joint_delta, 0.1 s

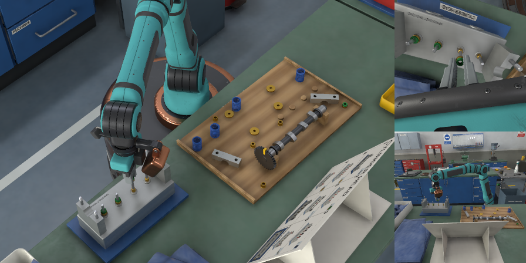R joints 74 14 79 0 86 -84, 264 -716 140, 0 0 -100, -18 98 0, 14. Camera 888 -1549 1533, -29 57 -77, 90 43 -2

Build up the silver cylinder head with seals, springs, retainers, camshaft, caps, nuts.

R500499502500499500486
